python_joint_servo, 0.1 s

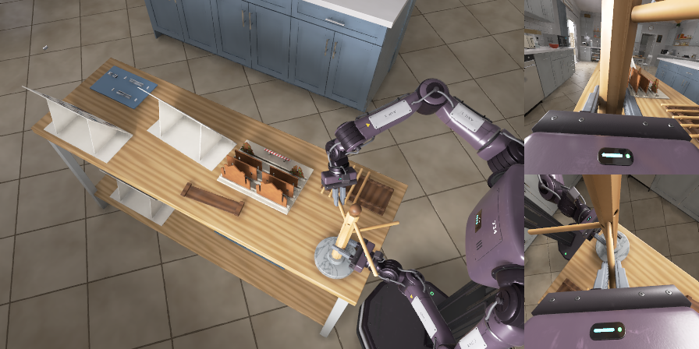R joints 105 30 -111 78 -67 41 26, 535 -90 1163, -21 42 -89, 89 45 0, 11. L joints 8 22 -70 90 51 0 24, 503 -6 1015, 95 -30 1, -30 -95 1, 38. Torso joints 899. Base. Camera 599 615 2375, 16 -52 -84, -96 -26 -2
right.servo_j([1.835, 0.518, -1.933, 1.357, -1.177, 0.715, 0.455])
right.gripper.move(0.011)
left.servo_j([0.144, 0.388, -1.227, 1.573, 0.896, -0.007, 0.418])
left.gripper.move(0.038)
torso.move(0.899)
base.move(0.000, 0.000, 0.000)

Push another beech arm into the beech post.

right.servo_j([1.836, 0.518, -1.937, 1.354, -1.179, 0.720, 0.446])
right.gripper.move(0.000)
left.servo_j([0.148, 0.385, -1.228, 1.572, 0.889, -0.014, 0.411])
left.gripper.move(0.028)
